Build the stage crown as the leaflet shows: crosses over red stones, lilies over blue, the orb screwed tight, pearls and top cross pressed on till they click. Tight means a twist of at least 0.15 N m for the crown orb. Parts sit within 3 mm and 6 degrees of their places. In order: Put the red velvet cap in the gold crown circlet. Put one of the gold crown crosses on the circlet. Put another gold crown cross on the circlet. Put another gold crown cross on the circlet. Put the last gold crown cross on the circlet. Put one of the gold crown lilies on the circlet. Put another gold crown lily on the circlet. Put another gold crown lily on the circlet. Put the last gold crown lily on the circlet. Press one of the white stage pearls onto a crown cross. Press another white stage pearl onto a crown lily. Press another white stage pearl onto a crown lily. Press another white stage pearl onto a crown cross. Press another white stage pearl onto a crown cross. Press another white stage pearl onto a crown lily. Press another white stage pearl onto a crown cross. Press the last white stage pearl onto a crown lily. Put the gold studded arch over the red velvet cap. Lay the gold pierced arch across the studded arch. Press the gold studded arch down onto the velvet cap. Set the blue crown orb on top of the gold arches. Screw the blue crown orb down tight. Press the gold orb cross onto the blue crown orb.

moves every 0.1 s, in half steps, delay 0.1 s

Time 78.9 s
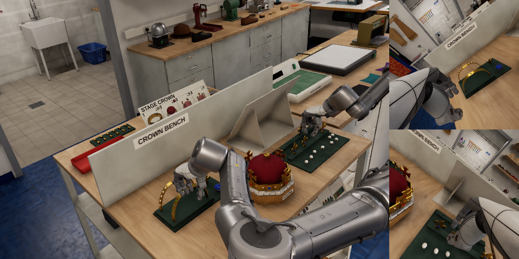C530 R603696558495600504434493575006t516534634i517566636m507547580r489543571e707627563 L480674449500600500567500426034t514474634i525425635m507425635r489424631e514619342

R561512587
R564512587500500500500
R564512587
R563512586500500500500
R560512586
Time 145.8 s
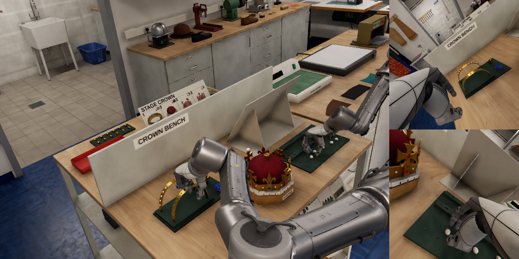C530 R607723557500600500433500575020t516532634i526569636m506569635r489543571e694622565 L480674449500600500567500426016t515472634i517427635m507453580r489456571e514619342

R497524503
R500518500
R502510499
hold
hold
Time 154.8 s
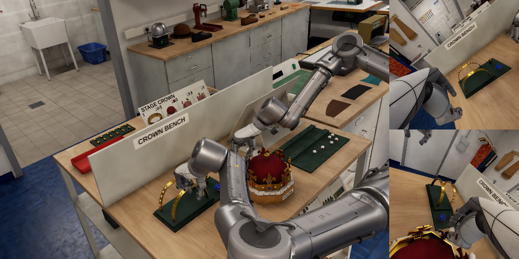C530 R526695520495600498400495505006t517538634i526562635m506559635r489547560e629605546 L480674449500600500567500426016t515472634i517427635m507453580r489456571e514618342

Rm500501500
Rt500499500i500501500m500501500
R503498500t500497500i500503500m500503500
Rt499495500i500507500m500508500r500499503
Ri499506500m500509501r500498506
R504486499t500498501i499503500m500505501r500497507
R504462499i499500500r500499506
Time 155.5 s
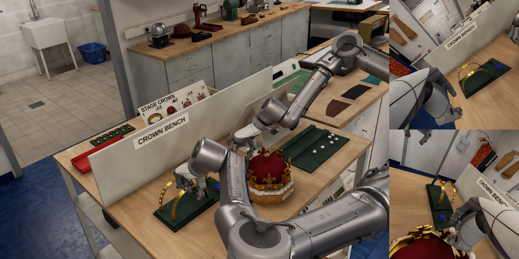C530 R526696520495600498400495505019t516533634i526569635m506568635r489545564e629605546 L480674449500600500567500426016t515472634i517427635m507453580r489456571e514618342

R511440504500504500500r500499504
R529426512500510500500r500500503e525430484
R552438524499518498500
R577474537499524498500
R593508547500526497500
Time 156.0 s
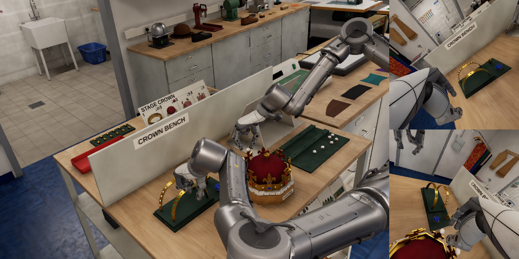C530 R532681523495600498401495512020t515532635i525569635m506569636r489544571e637592544 L480674449500600500567500426016t515472634i517427635m507453580r489456571e514618342

R597528551500526497500e568518539
R594534548500526497500
R593534547499524496500
R594534546499524496500
R596536547500524497500e573526527
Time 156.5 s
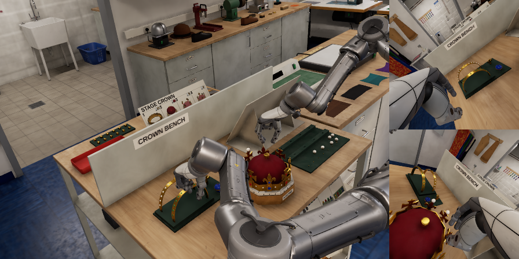C530 R556687536496600499407496536020t515532635i525569635m506569636r489544571e657596556 L480674449500600500567500426016t515472634i517427635m507453580r489456571e514618342

R596536547499524498500e571524521
R594534548499524498500e568526515
R593534547500524497500e571526513
R593534547500524497500e570526508
R593534547500524497500e570522505
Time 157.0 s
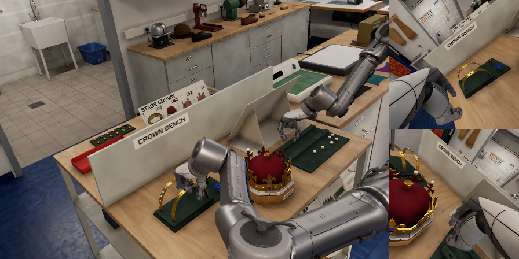C530 R581696549497600500417498556020t515532635i525569635m506569636r489544571e679604561 L480674449500600500567500426016t515472634i517427635m507453580r489456571e514618342

R593532547500524497500e569522501
R593534547500524497500e570522498
R593534547499524498500e569520494
R593532547499524498500
R593532547500524497500
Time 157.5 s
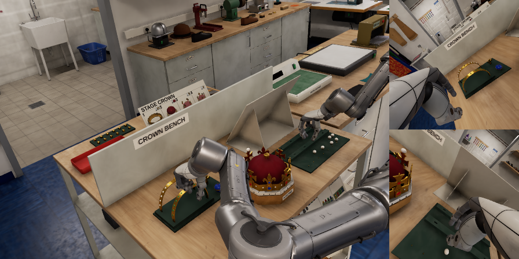C530 R606706563498600500432499574020t515532635i525569635m506569636r489544571e699610562 L480674449500600500567500426016t515472634i517427635m507453580r489456571e514618342

R583540542500524497500
R564552532500520497500
R542556522502514499500e504528505
R519548510500508500500
R507532502500504500500
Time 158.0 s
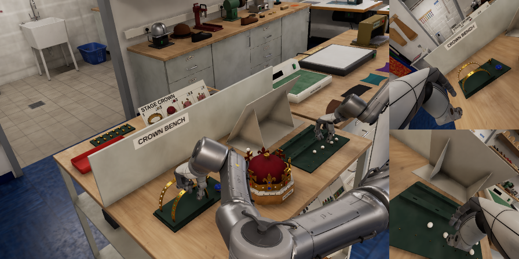C530 R625718573500600500448500585020t515532635i525569635m506569636r489544571e711617560 L480674449500600500567500426016t515472634i517427635m507453580r489456571e514618342

hold
R503500497
hold
R502500499
hold
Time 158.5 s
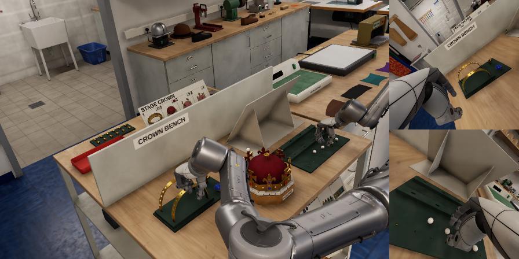C530 R626722573500600500449500586020t515532635i525569635m506569636r489544571e711619561 L480674449500600500567500426016t515472634i517427635m507453580r489456571e514618342

hold
R500500500
hold
R500498497
hold
